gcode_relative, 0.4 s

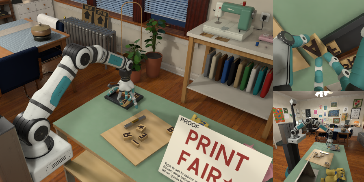R 706 52 81, 0 -1 -100, 100 4 0, 40, tips 0 -43 147, 112 -36 129, 11 17 150, -12 17 150, -111 -36 130. Base. Camera -298 -827 1044, 65 52 -56, 63 -78 1

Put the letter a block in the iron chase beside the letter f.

G91 G1 X53.7 Y59.1 Z-16.1 A0.1 B-0.4 C-2.0 S25.7
